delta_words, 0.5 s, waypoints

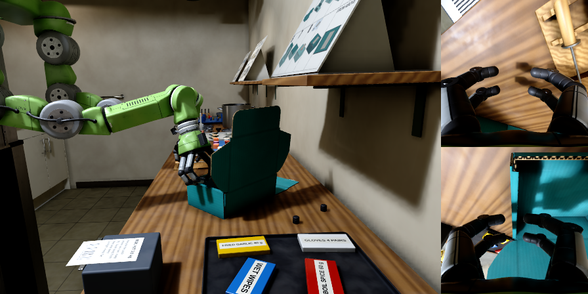R -50 273 785, 27 92 -27, 70 0 72, 27, tips 18 -21 131, 18 21 131, -18 22 131, -18 -22 131. L -136 308 1137, -8 100 -6, 47 9 88, 47, tips 18 32 131, 18 -32 131, -18 -32 131, -18 32 131. Base. Camera 361, -1 21 98, 100 3 0

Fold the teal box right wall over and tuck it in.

R down 39 cw 1 close 11t500505500i500494500m500493500r500506500 L right 0 open 1t500500500i500500500m500500500r500500500 B500500500
